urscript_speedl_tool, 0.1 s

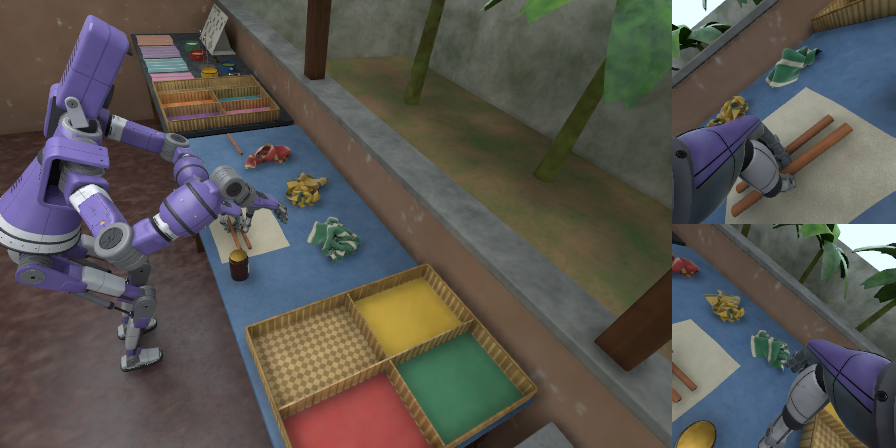R -137 762 844, 0 100 0, 80 0 60, 96, tips 15 -12 123, 21 106 124, 4 106 125, -13 107 122. L -291 1000 1058, 0 100 1, -92 0 -39, 12, tips 15 -31 125, 20 -59 126, 4 -59 125, -13 -58 122. Base. Camera 1025, 7 66 75, 99 -11 0

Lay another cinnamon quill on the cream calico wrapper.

speedl(in_tool([0.000, 0.000, 0.000, 0.00, 0.00, 0.00]), a=5) # right
rq_move(0) # right
set_thumb([0.000, 0.000, 0.000]) # right
set_index([0.000, 0.000, 0.000]) # right
set_middle([0.000, 0.000, 0.000]) # right
set_ring([0.000, 0.000, 0.000]) # right
speedl(in_tool([0.000, -0.001, 0.017, 0.00, 0.00, 0.00]), a=5) # left
rq_move(255) # left
set_thumb([0.000, 0.000, 0.000]) # left
set_index([0.000, 0.000, 0.000]) # left
set_middle([0.000, 0.000, 0.000]) # left
set_ring([0.000, 0.000, 0.000]) # left
set_base([0.000, 0.000, 0.00])
